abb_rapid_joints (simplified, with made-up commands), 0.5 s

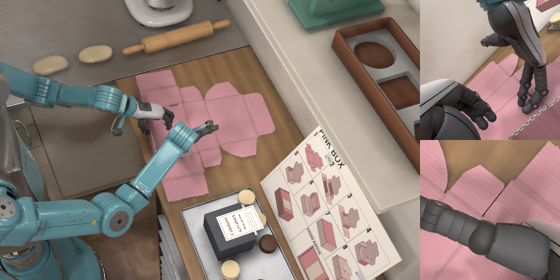R joints 54 0 -34 63 47 -84 135, 579 34 975, 20 89 -41, -8 -40 -91, 79, tips 118 9 61, 21 102 125, 4 105 126. L joints 34 12 -41 109 0 -85 39, 515 71 976, 17 -1 -99, -98 9 -17, 49, tips 15 -15 124, 21 -79 125, 4 -79 125. Torso joints 380. Base. Camera 242 -851 2353, 25 50 -83, 93 -37 6
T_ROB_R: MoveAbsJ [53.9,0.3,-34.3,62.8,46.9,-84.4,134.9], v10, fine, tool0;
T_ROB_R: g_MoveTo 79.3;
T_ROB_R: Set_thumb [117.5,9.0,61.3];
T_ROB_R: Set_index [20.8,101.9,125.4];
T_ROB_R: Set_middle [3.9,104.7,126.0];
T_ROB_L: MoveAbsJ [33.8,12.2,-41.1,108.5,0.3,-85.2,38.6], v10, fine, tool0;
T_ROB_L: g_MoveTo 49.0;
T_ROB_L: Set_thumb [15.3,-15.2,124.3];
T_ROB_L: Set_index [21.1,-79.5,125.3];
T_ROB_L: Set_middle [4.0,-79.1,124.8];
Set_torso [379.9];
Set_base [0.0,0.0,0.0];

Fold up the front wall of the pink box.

T_ROB_R: MoveAbsJ [53.5,0.3,-34.2,62.4,47.0,-84.1,134.6], v10, fine, tool0;
T_ROB_R: g_MoveTo 84.3;
T_ROB_R: Set_thumb [117.9,9.0,61.3];
T_ROB_R: Set_index [21.4,105.8,124.0];
T_ROB_R: Set_middle [2.1,114.2,123.8];
T_ROB_L: MoveAbsJ [42.3,11.2,-42.6,98.1,9.8,-88.0,39.0], v100, fine, tool0;
T_ROB_L: g_MoveTo 33.9;
T_ROB_L: Set_thumb [16.6,-20.2,124.1];
T_ROB_L: Set_index [20.4,-79.3,125.5];
T_ROB_L: Set_middle [4.0,-79.5,124.5];
Set_base [-0.1,0.0,0.0];
